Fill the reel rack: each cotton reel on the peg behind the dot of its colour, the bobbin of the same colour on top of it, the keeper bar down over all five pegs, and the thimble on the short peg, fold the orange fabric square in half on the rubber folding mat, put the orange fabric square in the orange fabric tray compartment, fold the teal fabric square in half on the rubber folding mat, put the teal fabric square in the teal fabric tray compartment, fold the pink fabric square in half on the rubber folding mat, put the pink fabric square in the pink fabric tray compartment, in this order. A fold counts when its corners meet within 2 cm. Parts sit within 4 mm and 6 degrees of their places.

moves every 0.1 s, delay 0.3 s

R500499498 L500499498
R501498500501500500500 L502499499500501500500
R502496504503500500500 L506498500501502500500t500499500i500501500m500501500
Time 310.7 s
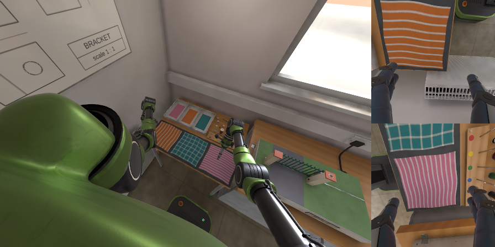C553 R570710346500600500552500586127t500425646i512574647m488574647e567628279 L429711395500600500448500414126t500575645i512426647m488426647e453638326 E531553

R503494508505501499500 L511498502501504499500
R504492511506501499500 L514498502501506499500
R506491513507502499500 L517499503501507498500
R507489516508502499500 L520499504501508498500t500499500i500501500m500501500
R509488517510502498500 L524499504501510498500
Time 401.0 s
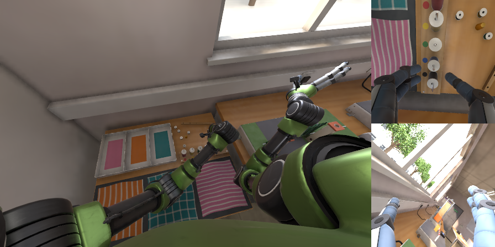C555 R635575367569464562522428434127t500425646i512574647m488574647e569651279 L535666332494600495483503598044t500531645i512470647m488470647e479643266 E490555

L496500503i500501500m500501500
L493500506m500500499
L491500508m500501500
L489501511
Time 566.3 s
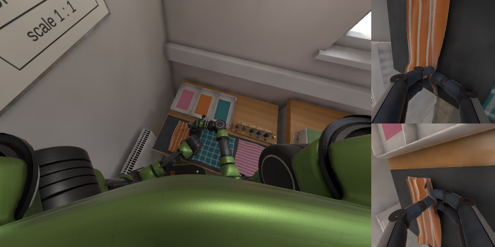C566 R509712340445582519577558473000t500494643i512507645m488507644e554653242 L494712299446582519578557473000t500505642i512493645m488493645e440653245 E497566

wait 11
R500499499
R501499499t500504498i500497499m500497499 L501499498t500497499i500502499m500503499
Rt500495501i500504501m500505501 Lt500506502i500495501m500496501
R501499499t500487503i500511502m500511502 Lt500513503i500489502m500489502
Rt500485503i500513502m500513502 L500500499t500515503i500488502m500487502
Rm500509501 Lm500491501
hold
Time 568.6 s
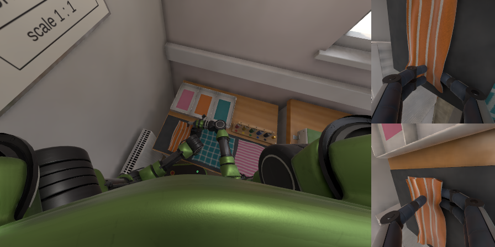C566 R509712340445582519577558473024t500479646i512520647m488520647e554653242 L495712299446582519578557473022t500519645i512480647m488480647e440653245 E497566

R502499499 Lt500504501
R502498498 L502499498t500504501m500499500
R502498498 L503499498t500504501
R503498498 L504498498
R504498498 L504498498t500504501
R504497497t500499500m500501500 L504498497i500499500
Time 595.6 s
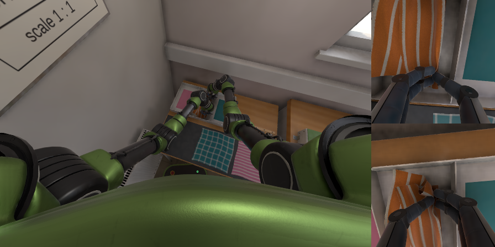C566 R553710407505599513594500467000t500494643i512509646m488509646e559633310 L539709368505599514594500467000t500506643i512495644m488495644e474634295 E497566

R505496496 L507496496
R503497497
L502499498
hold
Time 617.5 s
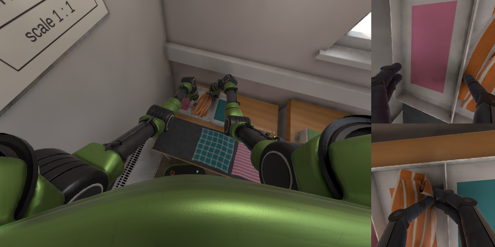C566 R556708405505599513594500467000t500494643i512509646m488509646e560634308 L504707393471594520589534469118t500568645i512433647m488432647e472621312 E497566

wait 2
L499499499
L499500499
hold
L499500498
hold
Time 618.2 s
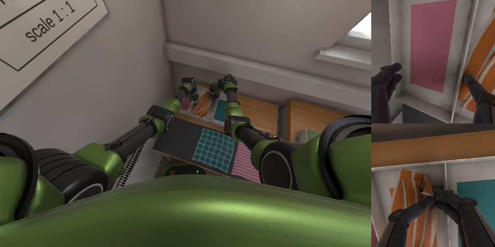C566 R556708405505599513594500467000t500494643i512509646m488509646e560634308 L504707393471594520589534469118t500568645i512433647m488432647e472620312 E497566

L499500498
L499500498
L499500498
L499500498
L499500497
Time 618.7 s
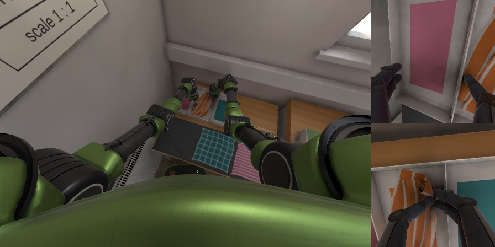C566 R556708405505599513594500467000t500494643i512509646m488509646e560634308 L504708392471594520589534469118t500568645i512433647m488432647e472620312 E497566

L498500495
L498500493
L497500492
L497500492t500501500
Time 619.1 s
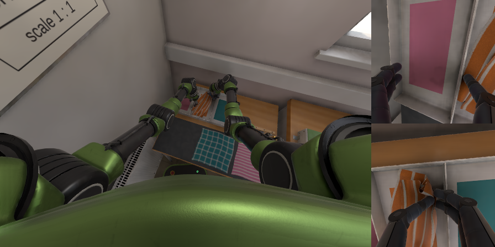C566 R556708405505599513594500467000t500494643i512509646m488509646e560634308 L504708392471594520589534469118t500568645i512433647m488432647e472620312 E497566

L497500492
L497500492
L498500492
L498500492t500500501
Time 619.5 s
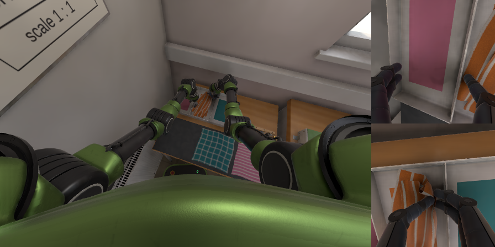C566 R556708405505599513594500467000t500494643i512509646m488509646e560634308 L504708390471594520589534469119t500569645i512433647m488432647e471624309 E497566

L498500492
L497500492
L497501492
L497501493
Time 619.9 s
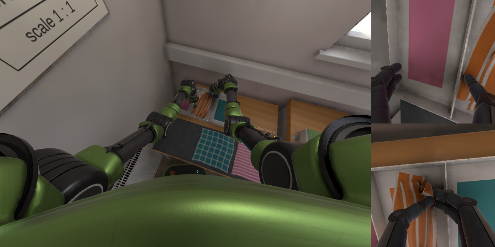C566 R556708405505599513594500467000t500494643i512509646m488509646e560634308 L503708388471594520589534469119t500569646i512433647m488432647e470627306 E497566

L498500496t500499500
hold
hold
hold
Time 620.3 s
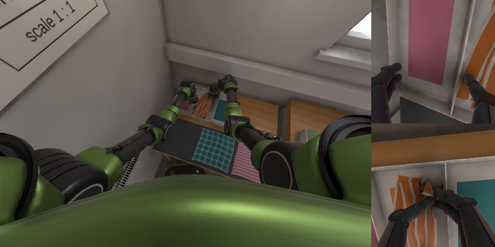C566 R556708405505599513594500467000t500494643i512509646m488509646e560634308 L503708387471594520589534469119t500569646i512433647m488432647e469629304 E497566

Lt500499499
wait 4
L499496498t500500501
L499492498
L499486496
L500483494499499501500
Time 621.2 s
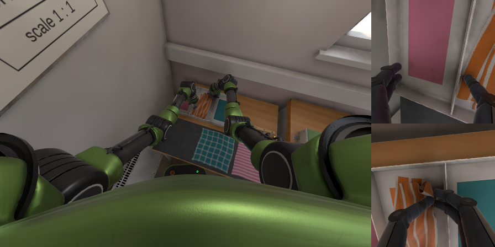C566 R556708405505599513594500467000t500494643i512509646m488509646e560634308 L503708386471594520589534469118t500568645i512433647m488432647e469629304 E497566

L501485488497498501500
L502490483496498501500
L502496478495498502500
L502498477495498502500
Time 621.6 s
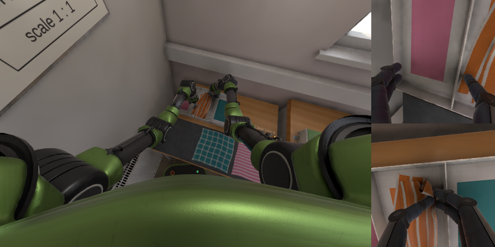C566 R556708405505599513594500467000t500494643i512509646m488509646e560634308 L503704385470594519589534469118t500568646i512433647m488432647e469631302 E497566

L502499477495498502500
L501500477495498502500
L501503479
L501506482
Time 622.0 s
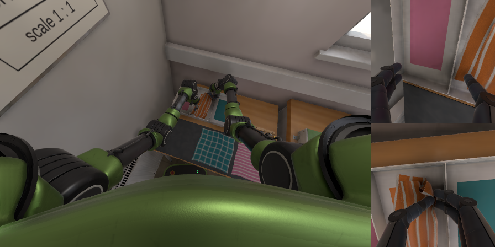C566 R556708405505599513594500467000t500494643i512509646m488509646e560634308 L504702378468594513589534469118t500568646i512433647m488432647e468634298 E497566

L500509487
L499509492
L499506496
hold
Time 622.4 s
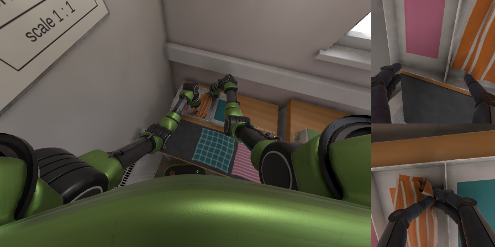C566 R556708405505599513594500467000t500494643i512509646m488509646e560634308 L504704371466594509589535469118t500568646i512433647m488432647e468636294 E497566

hold
hold
L501501499
L503502499
